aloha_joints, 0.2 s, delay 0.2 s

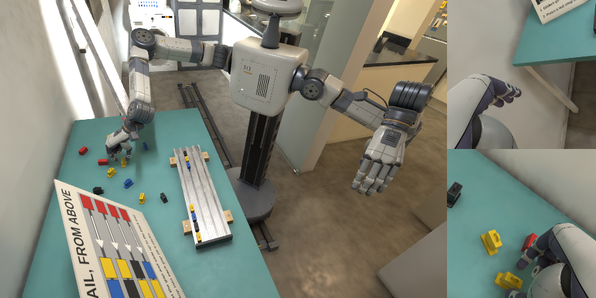R joints 105 39 -126 92 -117 71 -72, 635 -297 35, 0 0 -100, 69 -72 0, 14, tips 15 26 124, 15 68 125, 6 44 74, -10 40 66, -21 38 59. L joints -8 74 47 119 81 -96 18, 408 463 240, 0 0 -100, -100 0 0, 96, tips 15 12 123, 21 -106 124, 4 -106 125, -13 -107 122, -28 -104 102. Torso joints 654. Base. Camera 973 347 663, -66 -37 -66, -54 84 7
[-0.142, 1.300, 0.814, 2.085, 1.408, -1.671, 0.311, 1.00, 0.015, 0.012, 0.123, 0.021, -0.106, 0.124, 0.004, -0.106, 0.125, -0.013, -0.107, 0.122, -0.028, -0.104, 0.102, 1.841, 0.683, -2.200, 1.603, -2.041, 1.238, -1.258, 0.15, 0.015, 0.026, 0.124, 0.015, 0.068, 0.125, 0.006, 0.044, 0.074, -0.010, 0.040, 0.066, -0.021, 0.038, 0.059, 0.654, 0.000, 0.000, 0.000]

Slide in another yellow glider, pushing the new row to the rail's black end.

[-0.142, 1.299, 0.815, 2.085, 1.407, -1.671, 0.310, 1.00, 0.015, 0.012, 0.123, 0.021, -0.106, 0.124, 0.004, -0.106, 0.125, -0.013, -0.107, 0.122, -0.028, -0.104, 0.102, 1.823, 0.674, -2.202, 1.593, -2.053, 1.228, -1.245, 0.04, 0.015, 0.034, 0.124, 0.015, 0.061, 0.125, 0.006, 0.044, 0.074, -0.010, 0.040, 0.065, -0.021, 0.039, 0.059, 0.654, 0.000, 0.000, 0.000]
